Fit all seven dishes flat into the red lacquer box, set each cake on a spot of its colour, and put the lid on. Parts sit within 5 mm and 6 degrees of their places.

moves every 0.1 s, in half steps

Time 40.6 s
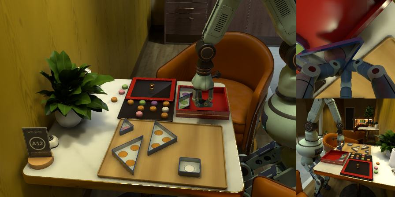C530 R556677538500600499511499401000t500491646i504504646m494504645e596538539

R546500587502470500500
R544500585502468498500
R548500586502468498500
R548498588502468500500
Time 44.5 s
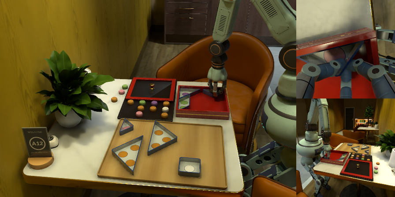C530 R581691585504600503564500423000t500491646i504504646m494504645e595545565

hold
R500502502
hold
R500502502
hold
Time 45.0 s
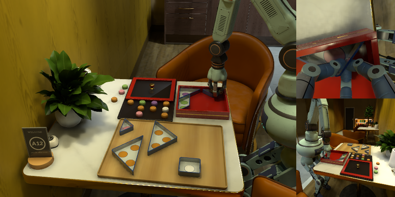C530 R581692585504600504564500423000t500491646i504504646m494504645e594545565

hold
hold
Rt500512494i486491490m513492491
Rt500499500i499500500m501500500
Rt500498500i502501500m498501500
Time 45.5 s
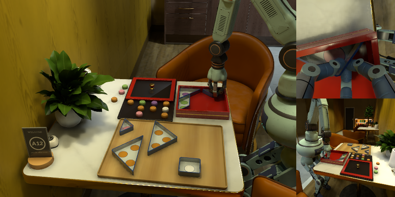C530 R581692585504600504564500423002t500490647i505505647m493505646e594545565

Rt500496500i503502500m497502500
Rt500493500i508503500m494502500
Rt500493500i508503500
Rt500494500m495502501
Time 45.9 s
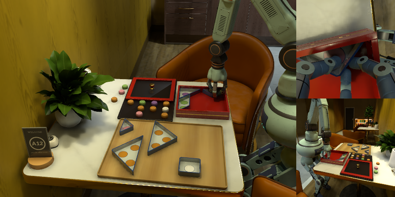C530 R581692585504600504564500423014t500482647i511508646m488507646e594545565

Rt500497500i504501500
Rt500501500i505501501
Ri505502501
R500500500500502500500i506502502m499500500
hold
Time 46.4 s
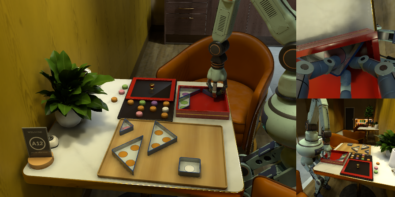C530 R581692585504600504564500423016t500483646i513507645m486509647e594545565

R502500498i506503502
hold
R502498500i506503502
R502492500i506504502
R502484498i506504502
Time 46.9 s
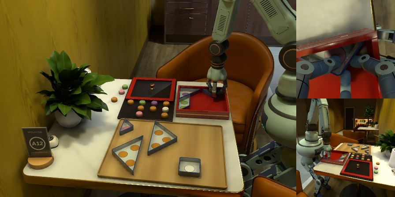C530 R581691585504600504564500423018t500483646i514508646m485508647e595545565

R502476498
R502466498
R500458498498502502500i499500500
R496456487498504502500i497498499
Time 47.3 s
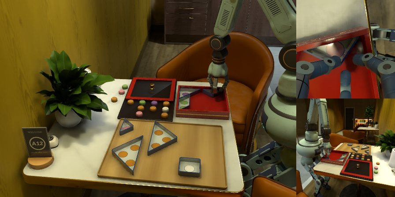C530 R581684585504600503563500422021t500483646i519511648m485508647e600540561

R489458472500506500500i496498499
R481466448500510500500
R473484424500514502500
R467494409500516502500
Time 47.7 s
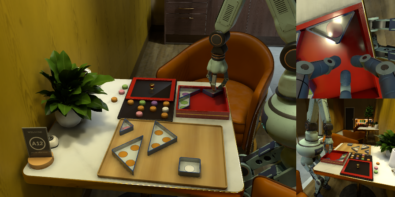C530 R578677574503600503557501418019t500483647i515509647m485508647e605535552

R467498409498516500500
R470500407498516500500
R470500405498514502500
R468500403498514502500
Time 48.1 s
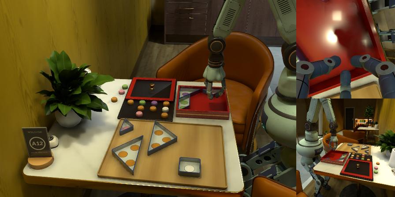C530 R571677554503600503547501412019t500483647i515509647m485508647e603534544

R470502407498516502500
R469502409498516502500
R470500405498516502500
R470500403498516502500
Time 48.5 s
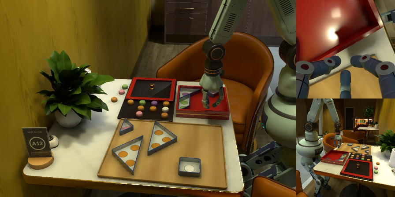C530 R564676534502600503537502407019t500483647i515509647m485508647e600535537

R468502405498516502500
R468502407498516502500
R468500407498516502500
R468498407498516502500
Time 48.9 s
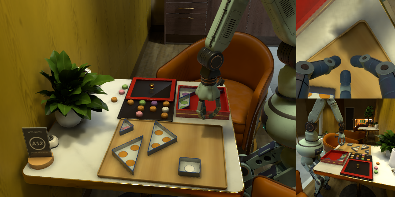C530 R557676513502600502525502403019t500483647i515509647m485508647e596538528

R467500409498516502500
R466502407496516501500
R468502407496514499500
R470500407498514500500
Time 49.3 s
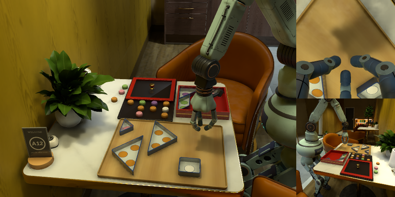C530 R550676493502600501513501401019t500483647i515509647m485508647e591542519

R470500405498516502500
R470500405498516502500
R470500405498516502500
R469500409498514502500
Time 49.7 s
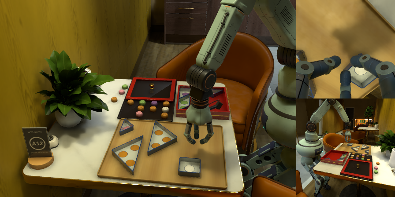C530 R544676472501600501501501400019t500483647i515509647m485508647e587548508

R469500409498514502500
R472502414500514502500
R477500425500512502500
R480500442498510502500
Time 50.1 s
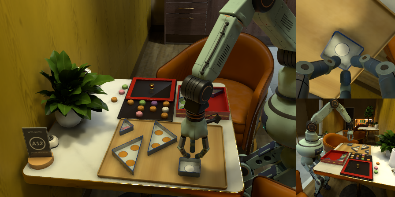C530 R538676456500600501492501400019t500483647i515509647m485508647e584556498

R487498459498508502500
R492498476498504500500
hold
hold
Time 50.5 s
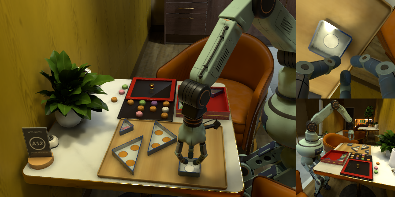C530 R535676448500600500487500401019t500483647i515509647m485508647e583558495

hold
hold
R500508500t500495500i504502500m496503500
R500514500
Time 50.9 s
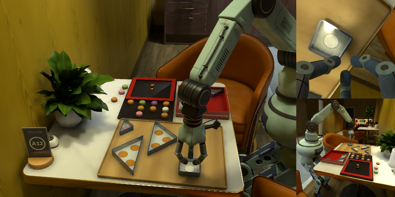C530 R535677448500600500487500401020t500481647i516509647m484509646e583559495

R498520500
R498526500t500499500
R498536498m499500500
R498540498
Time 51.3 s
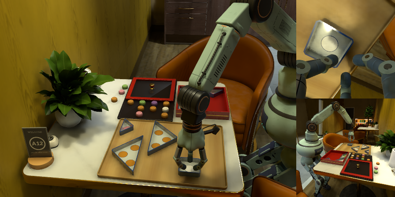C530 R535683448500600500487500401028t500478647i519511647m481511647e581562493

R498536500
R500532502
R502524500
R502518500
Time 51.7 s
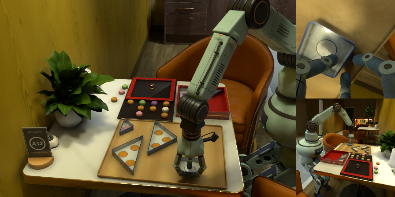C530 R535690448500600500487500401028t500478647i519511647m481511647e579566492

R500512500
R500510500
hold
hold
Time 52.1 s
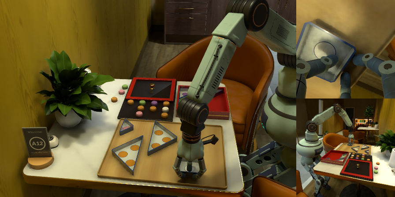C530 R535692448500600500487500401028t500478647i519511647m481511647e578567491

hold
Rt500505500i495497500m504498500
hold
Rt500505500i495497500m504498500
Rt500505500i495497500m504497500
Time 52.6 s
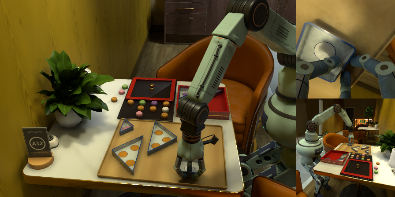C530 R535692448500600500487500401019t500483647i515508647m484509647e578567491

Rt500505500i495497500m504497500
Rt500505500i495497500m504497500
Rt500505500i495497500m505498500
Rt500505500i495497500m505498500
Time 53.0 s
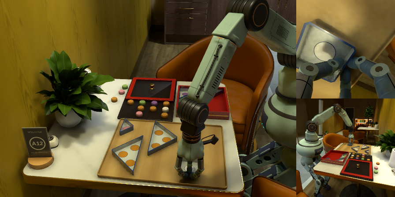C530 R535692448500600500487500401007t500488647i509505647m489506647e578567491

Rt500500499i494497499m505497500
Rt500499499m505497499
Rt500507497i492494495m506496496
Rt500518492i483489488m516490488
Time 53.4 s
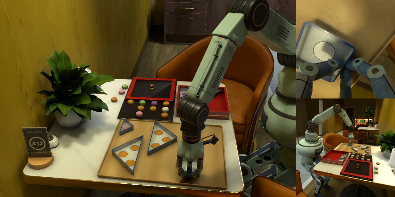C530 R535692447500600500487500401002t500488647i506504648m493504647e578567491

Rt500524486i474484477m525486479
Rt500524485i472483475m526484477
hold
R500496500
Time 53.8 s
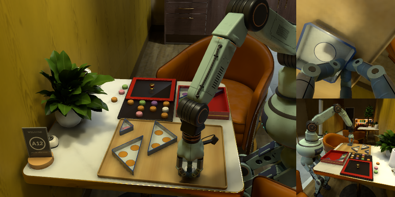C530 R535692448500600500487500401000t500491646i505504646m494504646e578567491

R500488500
R500478500
R498468500
R500458502
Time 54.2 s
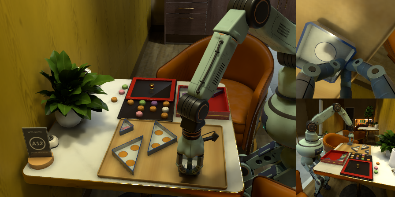C530 R535687448500600500487500401000t500491646i504504646m494504646e579565492

R503446507
R507448528502496500500
R516468560502490500500
R522486585500484500500
